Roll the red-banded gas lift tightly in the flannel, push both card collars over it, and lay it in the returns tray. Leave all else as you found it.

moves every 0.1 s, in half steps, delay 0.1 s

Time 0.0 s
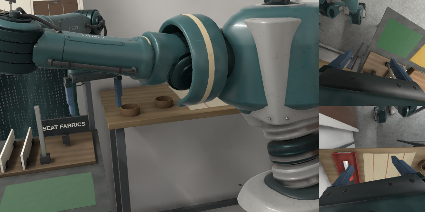C518 R595554552500600501409500458110e653478510 L457571463500600500409500458110e442516389

hold
B501501505
B502502517
B504504533
B506506548
B507507559
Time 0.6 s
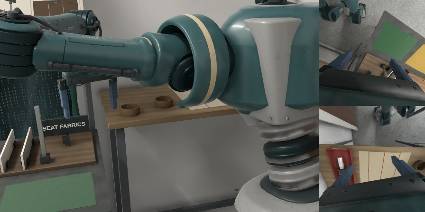C518 R585554554500600501413500451110e648478514 L454571456499600500413499452110e443516383

B508508566
B508509567
B507508565
B506507559
B505506546
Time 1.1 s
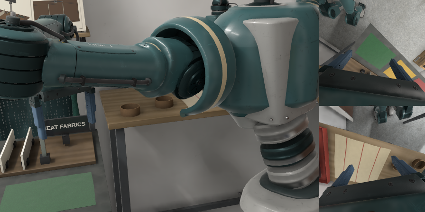C518 R549554557500600501427500431110e621478533 L446571429500600500427500432110e454516356

B504504532
B502502516
hold
hold
hold
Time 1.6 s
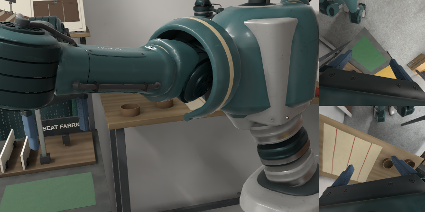C518 R538554555500600501433500426110e608478539 L445571420499600500433500426110e460516346

hold
hold
R500494500 L500494500
R500482500e500482500 L500482500e500482500
R500466500e500464500 L500466500e500464500
R500452500e500456500 L500452500e500456500
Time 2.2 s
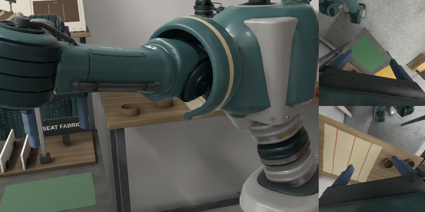C518 R538552555500600500433500426110e608477539 L445569420500600500433500426110e460514346

R500450500e502458499 L500450500e500460500
R500452500e502458499 L500452500e500460500
R500460500e500460500 L500462500e500460500
R500460500e500458500 L500460500e500460500
R500460500e500458500 L500460500e500458500
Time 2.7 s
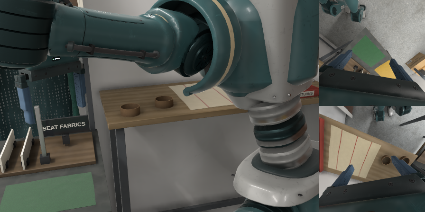C518 R538539555499600500433500426110e609465539 L445556420499600500433500426110e460503346

R500464500e498458501 L500464500e500458500
R500476500e497464502 L500474500e500462500
R500490500e497480502 Le500478500
hold
hold
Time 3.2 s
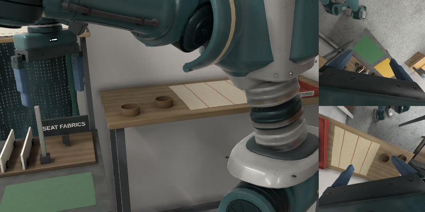C518 R538532555499600501433500426110e608455539 L445549420500600500433500426110e460493346

hold
hold
hold
R502498503500502500500
R505498508501508502500
R510498515501514504500
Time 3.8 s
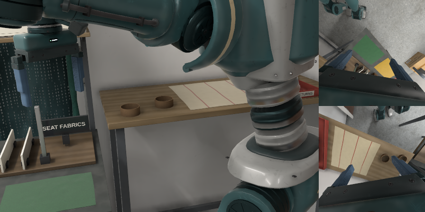C518 R538532556500600501433500426110e608455539 L445549420500600500433500426110e460493346

R517496522501522504500
R521494529501530504500
R528494535500536507500
R534496540499542510500
R539500544498548511500e547526498
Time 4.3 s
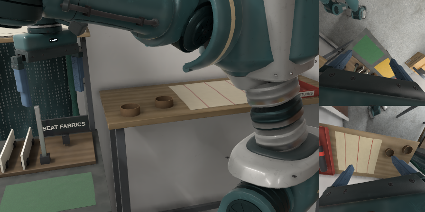C518 R543531562495600501417496444110e615457538 L445549420500600500433500426110e460493346

R543504544495554511500e548532500
R547510546493558512500e549536499
R549516545489562512500e551540498
R552524542487566513500e549548499
R550532539484566513500e547552498
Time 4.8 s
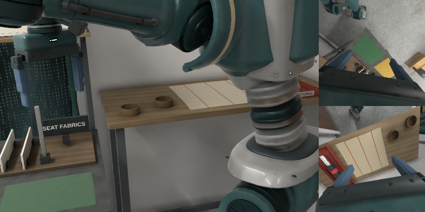C518 R555532575483599501402483495110e629467537 L445549420500600500433500426110e460493346

R545542532480570513500e544560502
R538552528476570511500e538564506
R529562522472568509500e529572512
R520570516468566506500e522574515
R508576509467564505500e512576518
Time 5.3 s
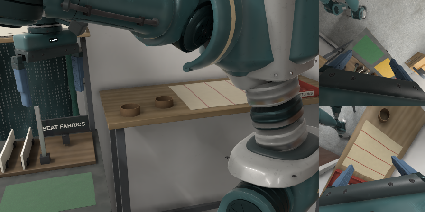C518 R566545583470595495422479559110e640484538 L445549420500600500433500426110e460493346

R494580502466560503500e505572518
R479582497466556499500e494570523
R467582490465554494500e482570531
R457580485465550490500e471566533
R450572482468546488500e463556534
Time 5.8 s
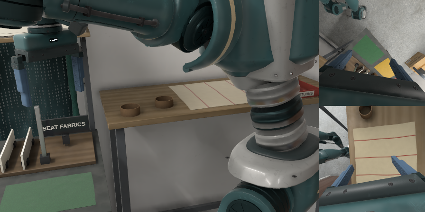C518 R563567583463591483468505595110e640504545 L445549420500600500433500426110e460493346

R445568479470542484500e456552536
R442560481475538480500e449544536
R441552484479536475500e442524538
R444542487485534474500e439510535
R447534489491534472500e435504533
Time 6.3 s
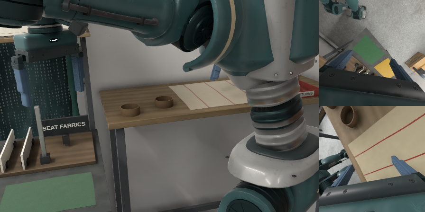C518 R548585579469591472508532594110e626517554 L445549420499600500433500426110e460493346

R453530495497532471500e432500531
R461522502502530470500e434492527
R468514509506528472500e440478522
R473506518510528475500e441472520
R478498524513528477500e449472514
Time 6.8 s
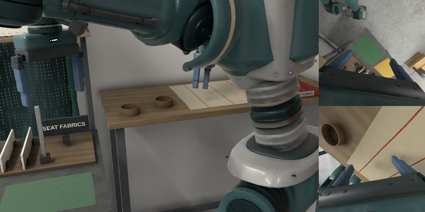C518 R536592578486596476544527585110e608515562 L445549420500600500433500426110e460493346

R483494528517526479500e451472513
R488490529518524481500e454468506
R490486533520522482500e462464504
R494482535519520485500e463468503
R496482531518518488500e471468500
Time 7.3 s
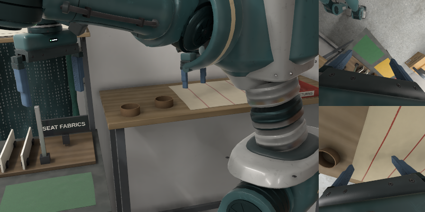C518 R532590586502600493567504574110e595507565 L445549420500600500433500426110e460494346

R498482530518516491500e474476500
R500482526514514493500e484478498
R502486521511512495500e487484499
R500490514508508497500e490490499
R498494508505504497500e492490498
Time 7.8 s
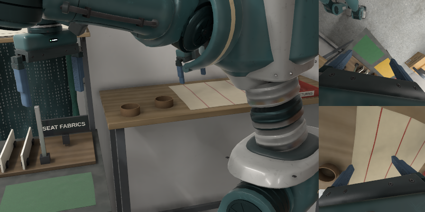C518 R531585594510599506577488562110e589500565 L445549420500600500433500426110e460494346

hold
hold
hold
hold
L499504503502496499500
L501508509505492497500
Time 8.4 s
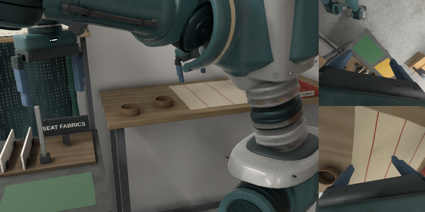C518 R531585595511599508578486561110e588499565 L445549420500600500433500426110e460494346

L501512516507486493500e492524498
L501518523511480491500e487540502
L503526529513474487500e486544504
L505530540513470484500e481550510
L509532549513466480500e476560518
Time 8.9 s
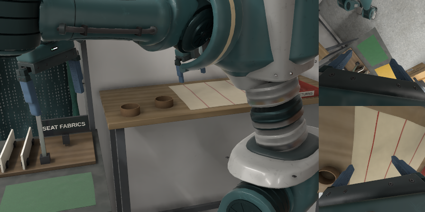C518 R531585595512599508578486561110e588499565 L446554426508599510449513415110e458501346

Re499500498 L513534561513464477500e472564526
L517534570512464475500e470564534
L526534583508464473500e462560551
L535536590504464469500e461560561
L539532596499466469500e460556574
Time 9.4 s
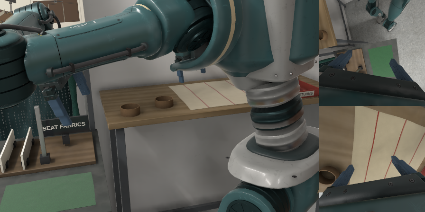C518 R531585594512599508578486561110e588499565 L451564445525594525485529406110e449518355

L550532599496470472500e461546586
L558528599491472475500e462532595
L564526597484474479500e463518603
L567526590480476484500e467504610
L568526582477478491500e474492613
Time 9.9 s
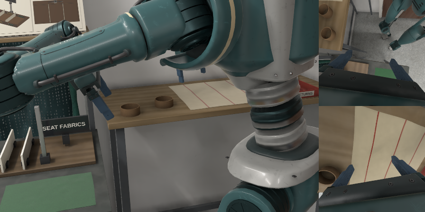C518 R531585595512599508578486561110e588499565 L467572472539588525518519403110e438529380

L563528571474478498500e481480613
L556528559474478505500e489468610
L546530549476478511500e496460603
L538532540477478515500e503456596
L525532531480480520500e510448592
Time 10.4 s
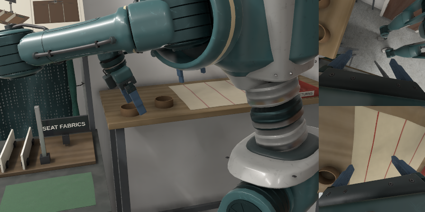C518 R531585595512599508578486561110e588499565 L482580489532594511537498407110e434523411

L511528524484480523500e514446579
L500524519487480523500e518452567
L494520516489482524500e518458557
L489518512493484522500e520460549
L487516509495486518500e518466538
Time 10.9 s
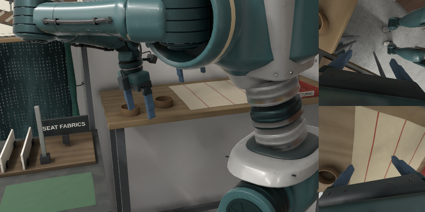C518 R531585594512599508578486561110e588499565 L483587495510599502554496416110e438510432

L488508508497490514500e515474526
L491504504498494511500e510482519
L494502502e507488510
R500498500 Le502496503
L502502499500500500500
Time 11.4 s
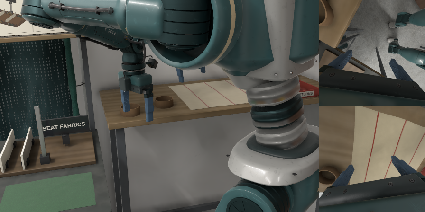C518 R531585594512599508578486561110e588499565 L481589496500600500560500420110e441503439

L500498500
hold
B500499498
B501495492
B503489481
